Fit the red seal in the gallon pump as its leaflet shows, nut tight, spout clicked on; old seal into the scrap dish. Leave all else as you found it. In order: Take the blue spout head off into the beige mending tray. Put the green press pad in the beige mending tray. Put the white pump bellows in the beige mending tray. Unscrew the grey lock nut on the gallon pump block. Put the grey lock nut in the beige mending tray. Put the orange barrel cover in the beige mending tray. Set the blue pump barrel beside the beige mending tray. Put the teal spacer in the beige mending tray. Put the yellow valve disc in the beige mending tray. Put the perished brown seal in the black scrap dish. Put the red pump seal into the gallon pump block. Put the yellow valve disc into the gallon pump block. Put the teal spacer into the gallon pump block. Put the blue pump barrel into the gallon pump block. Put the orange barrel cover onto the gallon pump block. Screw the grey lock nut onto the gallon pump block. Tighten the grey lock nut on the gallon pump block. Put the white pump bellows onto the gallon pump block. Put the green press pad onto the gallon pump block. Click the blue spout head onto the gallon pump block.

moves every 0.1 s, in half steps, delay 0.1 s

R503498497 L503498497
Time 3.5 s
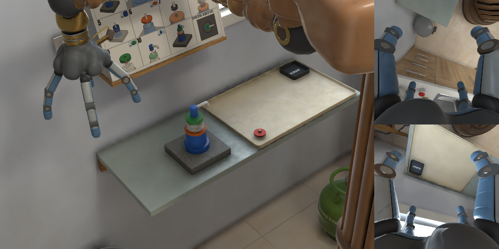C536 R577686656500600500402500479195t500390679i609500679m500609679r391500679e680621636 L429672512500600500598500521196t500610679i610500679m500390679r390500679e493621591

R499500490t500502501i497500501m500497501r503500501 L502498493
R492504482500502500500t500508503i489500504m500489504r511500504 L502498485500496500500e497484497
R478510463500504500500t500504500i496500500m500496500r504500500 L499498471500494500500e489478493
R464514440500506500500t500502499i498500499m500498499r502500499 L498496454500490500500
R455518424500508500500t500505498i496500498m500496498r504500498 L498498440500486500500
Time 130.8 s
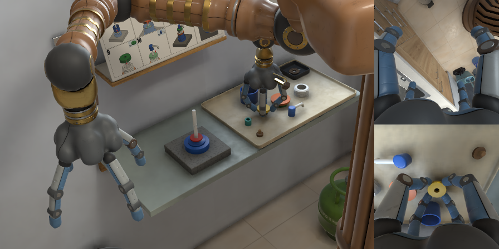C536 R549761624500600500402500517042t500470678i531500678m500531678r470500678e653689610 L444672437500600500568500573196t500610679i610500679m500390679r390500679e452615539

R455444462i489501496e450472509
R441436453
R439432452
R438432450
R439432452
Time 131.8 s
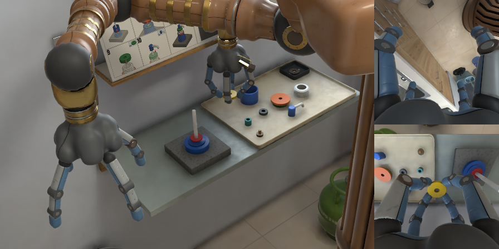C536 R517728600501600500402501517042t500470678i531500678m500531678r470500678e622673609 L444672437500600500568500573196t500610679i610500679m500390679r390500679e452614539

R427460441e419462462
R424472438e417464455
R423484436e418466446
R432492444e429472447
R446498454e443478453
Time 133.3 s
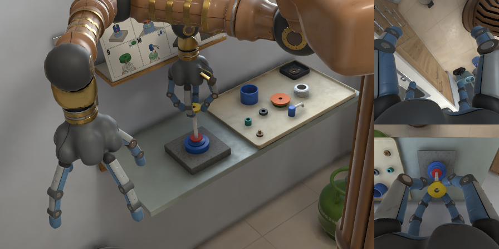C536 R490725578500600500402500517042t500470678i531500678m500531678r470500678e593662591 L444672437500600500568500573196t500610679i610500679m500390679r390500679e452614540

hold
hold
hold
R501510497
R501524497
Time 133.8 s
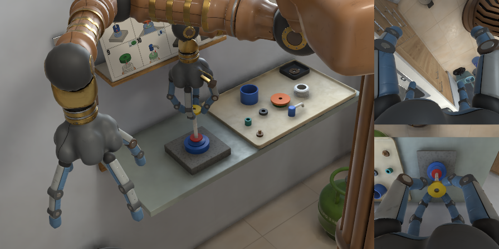C536 R489727578500600500402500517042t500470678i531500678m500531678r470500678e593663590 L444672437500600500568500573196t500610679i610500679m500390679r390500679e452614540

R504542499
R504558499
R504566499i489501495m499490496r511501495
R503566497
R504556499e495512483
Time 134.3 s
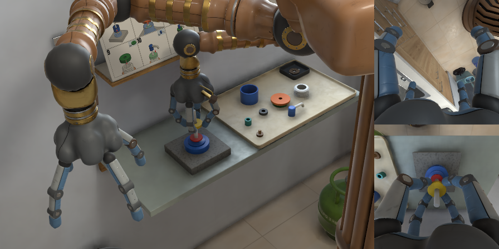C536 R490743578501600500402501517042t500470678i531501678m500531678r470500678e594669586 L444672437500600500568500573196t500610679i610500679m500390679r390500679e452614540

R504544499e494508487
R502526499
R502516499
R502506499
R503504497t500505497i492500496m500493497r508501496
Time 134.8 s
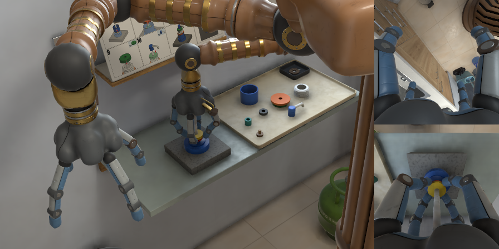C536 R490751578501600500401501517042t500470678i531501678m499531678r470500678e594671585 L444672437500600500568500573196t500610679i610500679m500390679r390500679e452614540

R503502497t500502499i497500499m500497499r503500499
R502502499t500499500i501500500m500501500r499500500
Rt500499500i501500500m500501500r499500500
Rt500498500i502500500m500502500r498500500
Rt500498500i502500500m500502500r498500500
Rt500494500i506500500m500506500r494500500
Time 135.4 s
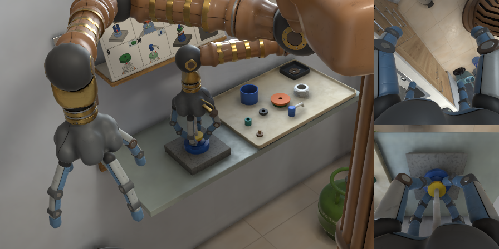C536 R489752578500600500401500517047t500467678i534501678m499534678r467500679e594671584 L444672437500600500568500573196t500610679i610500679m500390679r390500679e452614540

Rt500492500i507500500m500507500r492500500
hold
hold
R504484499
R504466499r499500500
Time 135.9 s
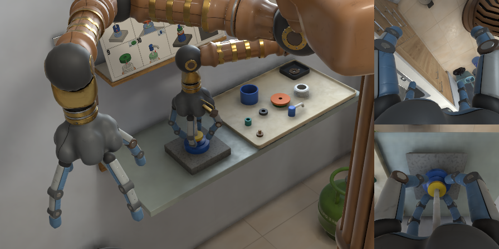C536 R490751578500600500401500517062t500459678i540501678m499541678r459500679e594671585 L444672437500600500568500573196t500610679i610500679m500390679r390500679e452614540

R504440499
R504418499i501499500
R503404497e491458518
R506402498t500499500m501501500
R515412508t500502500i496500499m501496499r505500499
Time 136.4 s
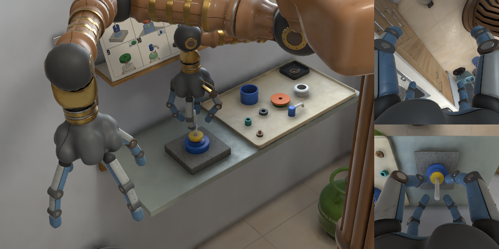C536 R490729578500600500402500517062t500459678i541500678m500541678r459500679e595664591 L444672437500600500568500573196t500610679i610500679m500390679r390500679e452614540

R531432518t500501500i499500500m500499500r502500500
R552466534i499500500m500499500r502500500
R571500547t500504499i495500499m500495499r506500498e555518543
R579528553t500503501i497500501m500497501r502500501e564528543
R577542551t500501500i498500500m500498500r502500500
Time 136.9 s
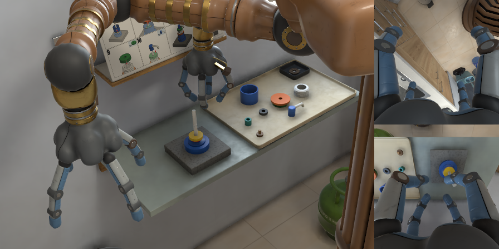C536 R504723589499600500401499517054t500463678i537500678m500536678r465500678e608666602 L444672438500600500568500573196t500610679i610500679m500390679r390500679e452614540

R574550548t500500501i501500501m500501501r499500501
R571552545t500504500i496500500m500496500r503500500
R569554546t500503499i496500499m500497499r504500499
R569556548t500502500i499500500m500499500r501500500e561530514
R568558550t500501500i499500500m500499500r500500501e560528513
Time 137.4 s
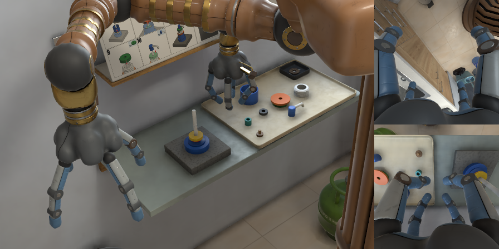C536 R524738602500600500401500517048t500466678i534500678m500534678r467500678e628678609 L444672437500600500568500573196t500610679i610500679m500390679r390500679e452614539

R565558547t500502499i497500499m500497499r503500499e557528507
R552566534t500501500i499500500m500499500r501500500e544530499
R536568522t500503501i497500501m500497501r504500500e527528492
R519556509e512520490
R507536502t500501500i498500500m500498500r502500500
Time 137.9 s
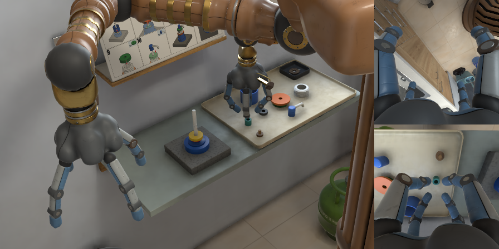C536 R535755611500600500401500517043t500469679i531500679m500531679r469500679e640686609 L444672437500600500568500573196t500610679i610500679m500390679r390500679e452615539

R501516497t500505498i492500497m500493497r508500497
R501502497t500501500i499500500m500499500r501500500
Rr499500501
hold
R502500499
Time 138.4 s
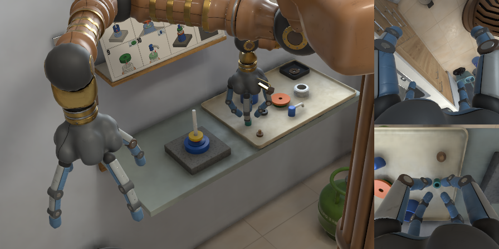C536 R535758611500600500401500517039t500471679i529500679m500529679r471500679e640687608 L444672437500600500568500573196t500610679i610500679m500390679r390500679e452615539

R501506497
R501514497
R501524497
R501528497
R501524497
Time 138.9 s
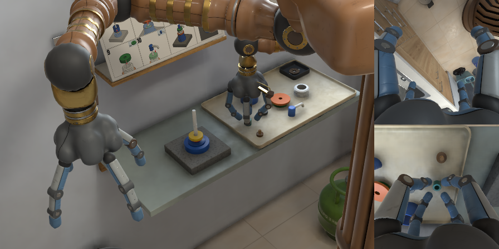C536 R535763611501600500401501517039t500471679i529500679m500529679r471500679e639688606 L444672437500600500568500573196t500610679i610500679m500390679r390500679e452615539

R504516499t500503500i497500500m500498500r503500500
R504508499t500509500i492500500m500492500r508500500
R502502499t500512500i488500500m500488500r512500500
Rt500502499i497500499m500497499r503500499
Rt500505497i492500496m500492496r508500496
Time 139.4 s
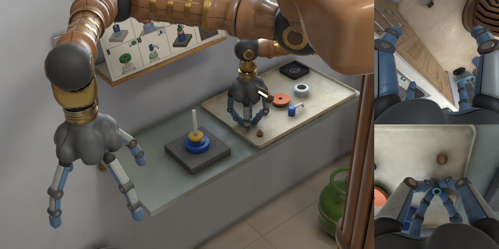C536 R535766611500600500401500517022t500480679i521500679m500522679r479500679e639689606 L444672437500600500568500573196t500610679i610500679m500390679r390500679e452615539

Rt500507496i489500494m500489494r511500494
Rt500508497i488500495m500488495r512500495
R502496499
R501484497i489501495
R496470495
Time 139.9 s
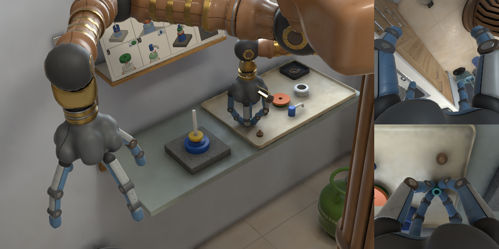C536 R535764611500600500401500517019t500481678i520499678m500520678r481500678e639689606 L444672437500600500568500573196t500610679i610500679m500390679r390500679e452615539

R480454483
R461440468e454468506
R450430461e442460503
R446424460e439460498
R447426458e437460494
